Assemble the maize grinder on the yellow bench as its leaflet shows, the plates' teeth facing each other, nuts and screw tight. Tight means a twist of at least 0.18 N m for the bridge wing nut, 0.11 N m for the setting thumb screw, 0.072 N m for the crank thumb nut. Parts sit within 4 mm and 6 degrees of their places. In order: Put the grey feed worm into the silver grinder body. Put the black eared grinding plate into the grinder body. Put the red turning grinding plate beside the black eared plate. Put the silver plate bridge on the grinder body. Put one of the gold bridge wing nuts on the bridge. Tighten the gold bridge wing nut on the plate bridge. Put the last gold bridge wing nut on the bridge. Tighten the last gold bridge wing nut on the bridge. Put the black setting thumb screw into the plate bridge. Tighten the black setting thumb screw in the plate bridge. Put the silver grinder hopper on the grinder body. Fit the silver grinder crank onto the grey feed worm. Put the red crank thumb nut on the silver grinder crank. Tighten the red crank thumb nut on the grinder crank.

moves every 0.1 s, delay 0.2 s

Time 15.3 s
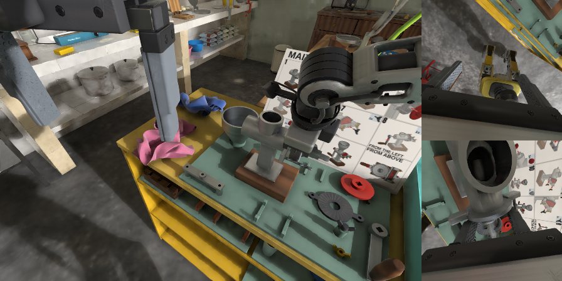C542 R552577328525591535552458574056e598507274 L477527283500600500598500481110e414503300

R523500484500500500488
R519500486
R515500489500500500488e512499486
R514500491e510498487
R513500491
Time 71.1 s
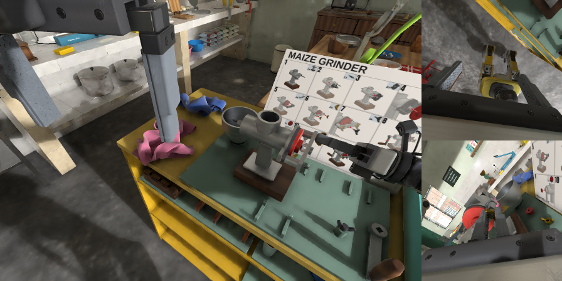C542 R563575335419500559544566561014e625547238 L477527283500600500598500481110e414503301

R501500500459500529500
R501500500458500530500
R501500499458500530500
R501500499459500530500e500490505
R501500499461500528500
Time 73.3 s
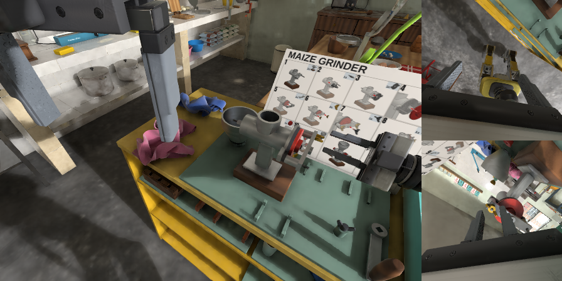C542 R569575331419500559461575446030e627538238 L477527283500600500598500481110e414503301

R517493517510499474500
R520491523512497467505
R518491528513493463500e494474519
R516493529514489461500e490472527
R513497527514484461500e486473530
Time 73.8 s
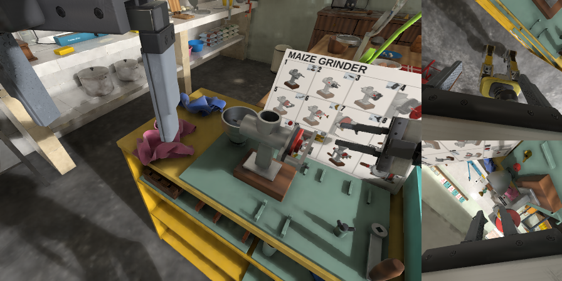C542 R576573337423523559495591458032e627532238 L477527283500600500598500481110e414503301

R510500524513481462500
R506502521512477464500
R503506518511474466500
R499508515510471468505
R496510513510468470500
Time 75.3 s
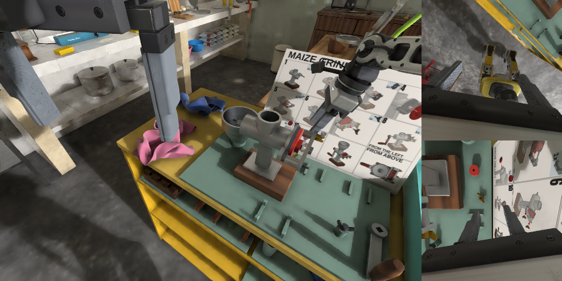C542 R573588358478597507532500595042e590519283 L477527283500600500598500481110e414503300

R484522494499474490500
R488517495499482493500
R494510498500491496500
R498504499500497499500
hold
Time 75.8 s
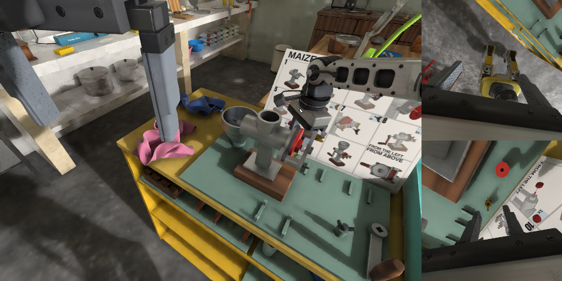C542 R564600355499600500476500597042e581524288 L477527283500600500598500481110e414503301

hold
R501509501500502500500
R501517502500504500500
R500520502
R500517501
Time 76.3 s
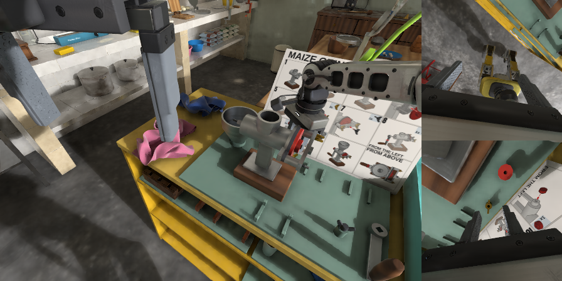C542 R563601355500600500474500597042e580525288 L477527283500600500598500481110e414503301

R500515501
R500512501
R500508500
hold
hold
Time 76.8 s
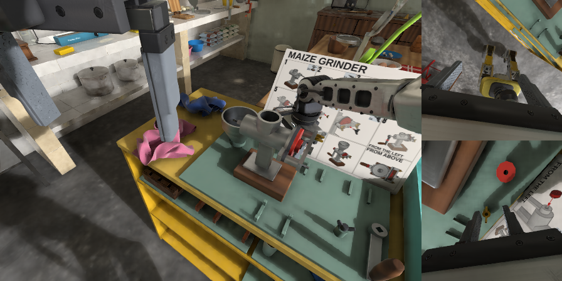C542 R563611355500600500477500597042e578532289 L477527283500600500598500481110e414503300

R500500500500501500460
R500500500500501500460
R500500500500500500464
hold
hold
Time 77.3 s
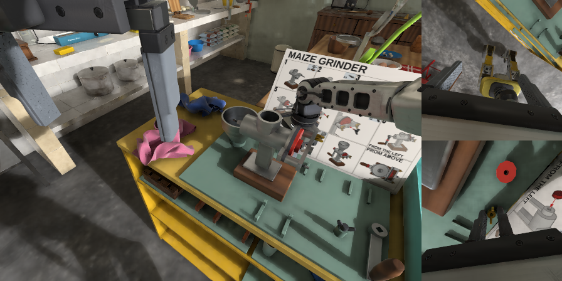C542 R563612355500600500478500598014e578532289 L477527283500600500598500481110e414503301

hold
R500492500
R500485500500501501500
R503484500500502503500
R507487498499504505500
R516485495496506508500
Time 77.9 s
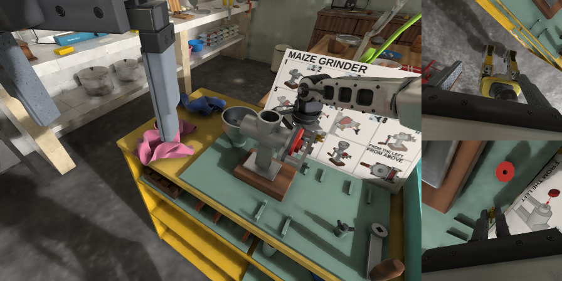C542 R563609355499600500478500598014e579530289 L477527283500600500598500481110e414503300

R524481490493508512500
R531477482490514517500
R533474474488521521500
R527474467488529524500
R518475463488535525500
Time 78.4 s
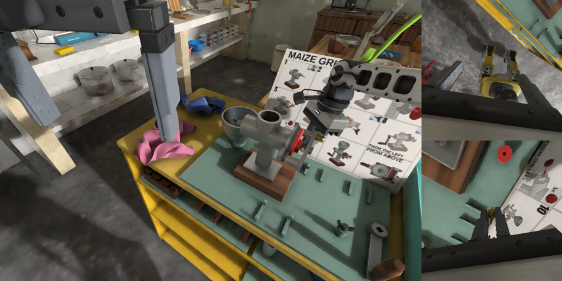C542 R573600351480598492492506599014e588528285 L477527283500600500598500481110e414503300

R507477462488538524500e556493448
R499479464489539524500e551495441
R491483465489539526500e544501437
R486485466490538528500e536506435
R481486468490536531500
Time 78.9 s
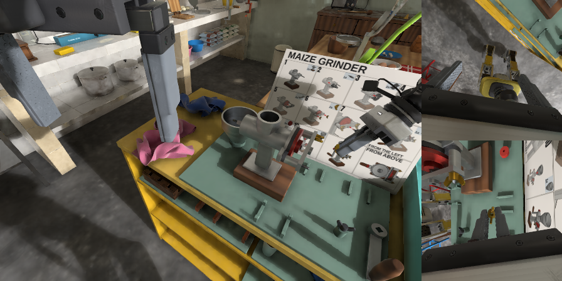C542 R581587332437578502544533583014e616526261 L477527283500600500598500481110e414503301

R477486468491533533500
R472487469492529535500
R468489471494525536500
R470491477496519533500
R474493483498513527500
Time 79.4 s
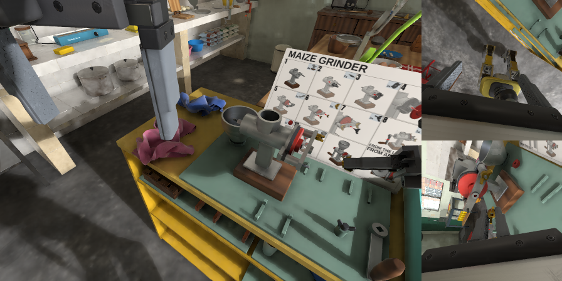C542 R570578315416537540552575540014e629531227 L477526283500600500598500481110e414503301

R478495490499508519500
R482497497500505512500
R483499503501502506500
R485500506
R490500505500500501500
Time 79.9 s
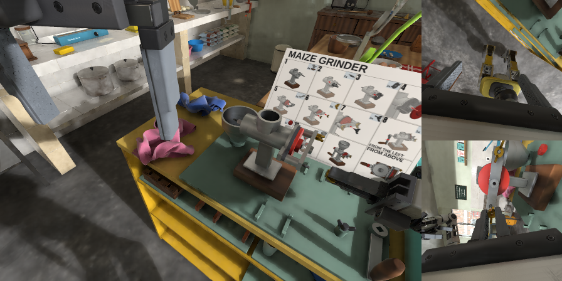C542 R557575307419502558523593528014e630537220 L477526283500600500598500481110e414503300

hold
hold
hold
R497499501
R494499503
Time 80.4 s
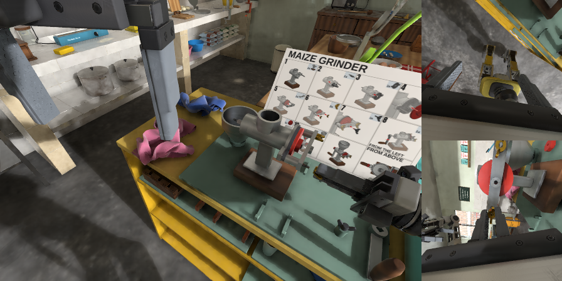C542 R553575309419500559520594529014e629539223 L477526283500600500598500481110e414503300

R495499502
hold
R500500500
hold
hold
R500501500499499499500
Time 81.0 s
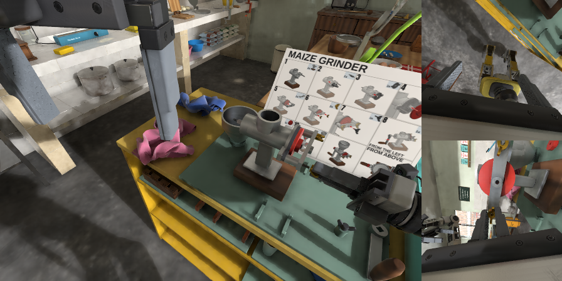C542 R551574310419500559520594529014e629539225 L477526283500600500598500481110e414503301

R499501501
R498501502
R497500502
R497500502
R496500503e499500506
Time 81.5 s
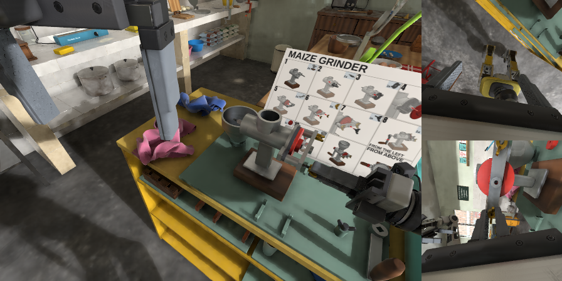C542 R550575311419501558521594528014e629539225 L477526283500600500598500481110e414503300

Re499498506
hold
hold
hold
R500500500506500496500
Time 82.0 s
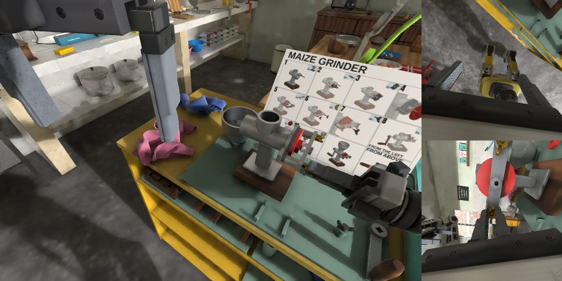C542 R549575312419501558521594528014e629539227 L477527283500600500598500481110e414503301

R500500500510500493500
R498500502508500495500
R496500504500500500500
R496500503482500513500
R497500502465500525500
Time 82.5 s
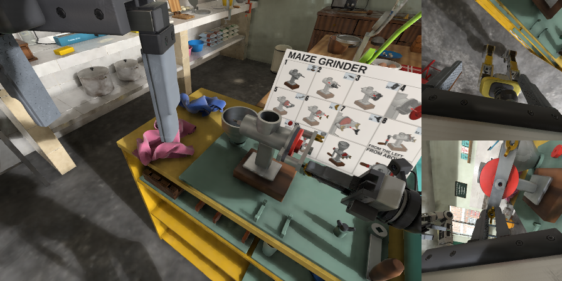C542 R549575312419500558527589537014e629540227 L477527283500600500598500481110e414503301

R497500502457500530500
R497500502455500531500
R497500502455500532500e500492508
R497500502458500530500
R497500502473500518500
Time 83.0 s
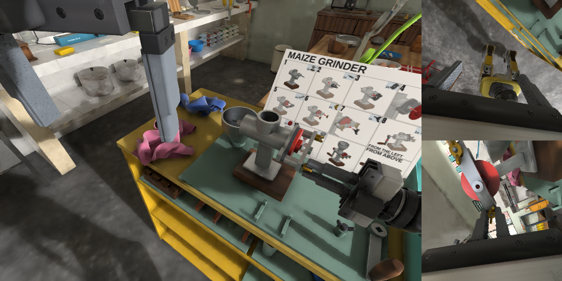C542 R548576312419500558487597482014e628539229 L477527283500600500598500481110e414503301

R497500502489500507528
R498500502
R499500501
R504499498
R507497496
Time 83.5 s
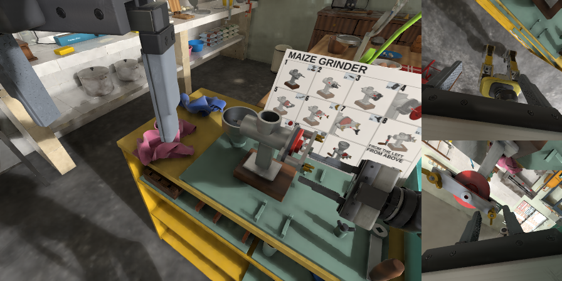C542 R548576312419500558462575446042e629537231 L477527283500600500598500481110e414503300

R507495499
R505494503
R503496504
R501498502
hold
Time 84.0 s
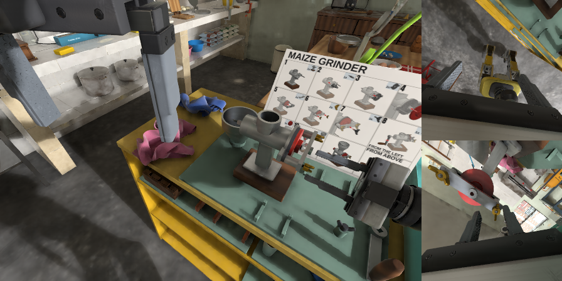C542 R551574312419500558462575446042e629536229 L477527283500600500598500481110e414503301

hold
R494490493505501497500
R490480488510501493500
R496478495511500492500
R505482507511500492500
R512495517511500492500
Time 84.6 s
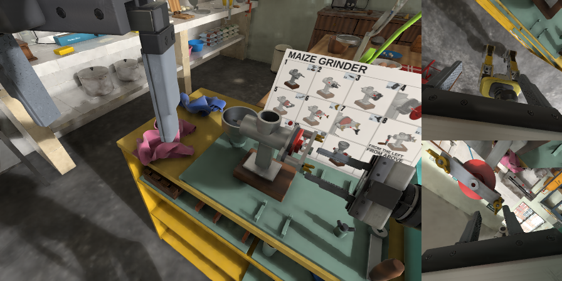C542 R549569310419500559465580452042e629535225 L477527283500600500598500481110e414503300

R516505522511500492500
R513516517511500492500
R507522509511500492500
R497520494511500492500
R489514483511501492500
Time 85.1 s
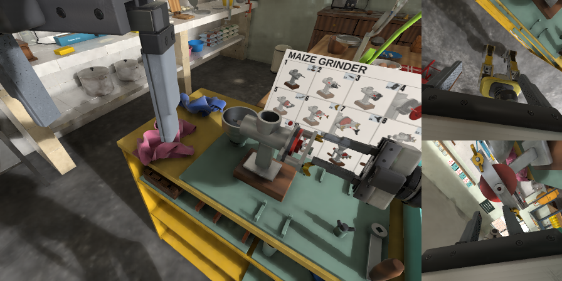C542 R554568317419500558478593470042e629535228 L477527283500600500598500481110e414503301

R482503475510501493500
R480492473510500493500
R485483479511499492500
R493479491511500492500
R503480505511500492500
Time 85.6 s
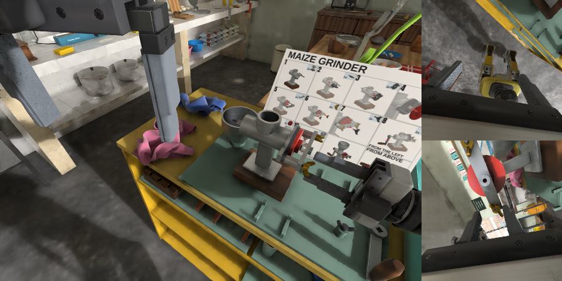C542 R548572309419500559492599489042e629538225 L477527283500600500598500481110e414503300

R510485515511499492500
R515496521511500492500
R515506520511500493500e499500514
R508516511511500493500
R500521500511501492500
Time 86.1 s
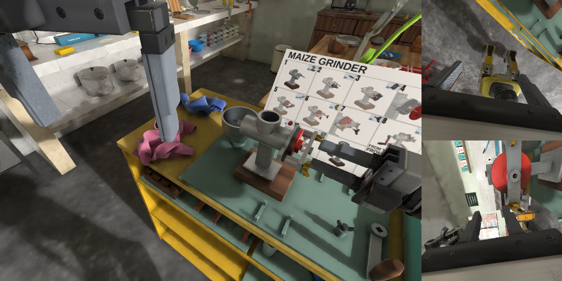C542 R550564312419500559507599509042e630536223 L477527283500600500598500481110e414503301

R490522487510501492500
R484517478510500492500
R482507475510500492500
R484495478511500492500
R492485488511500492500
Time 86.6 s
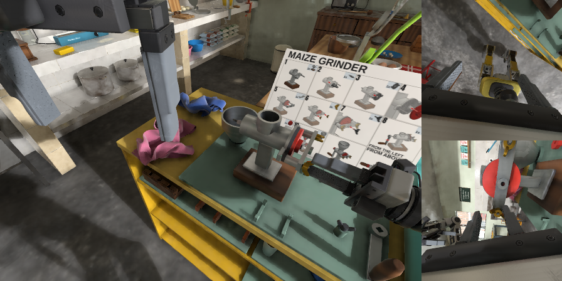C542 R548573310419500559521593529042e629539225 L477527283500600500598500481110e414503300

R500479499511499493500
R509480510511499492500
R514487517511500492500
R514499518511500492500
R510512514511500493500
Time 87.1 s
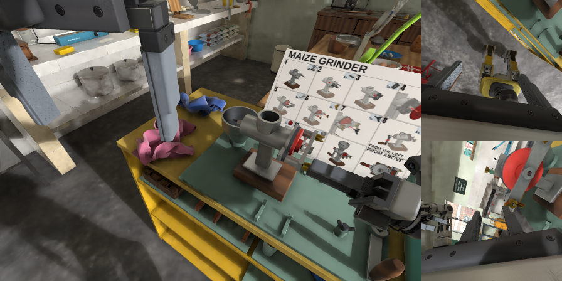C542 R546566306419500558534582547042e630537221 L477527283500600500598500481110e414503301

R503522504511501493500
R495528494511501492500
R489526485510501492500
R484519479510500492500e499506499
R486502481511500492500
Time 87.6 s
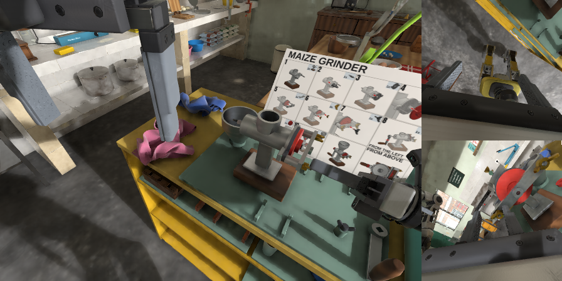C542 R549572310419499559544565562042e629540224 L477527283500600500598500481110e414503300

R490488486511500492500
R497478496511499492500
R503474506511499492500
R508481514511500492500
R512493517511500493500
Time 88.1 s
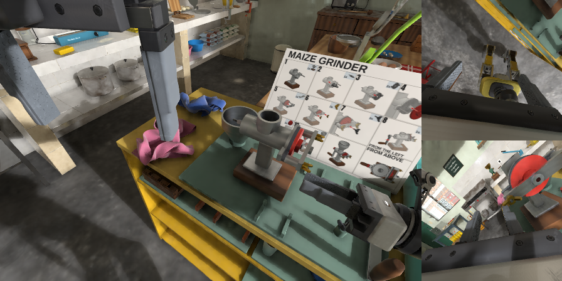C542 R544572303419500559553544573042e629540221 L477527283500600500598500481110e414503301

R511509515511500493500
R507522511511501492500
R501531503510501492500
R497530497509500493500
R500511501506500496500
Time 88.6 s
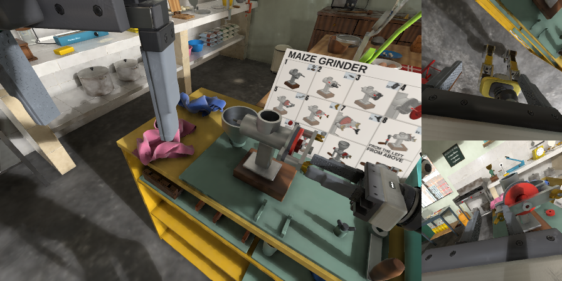C542 R548572309419500559557520579042e629540223 L477527283500600500598500481110e414503301

R504489510
R501487511
R496495507
R495499503
hold
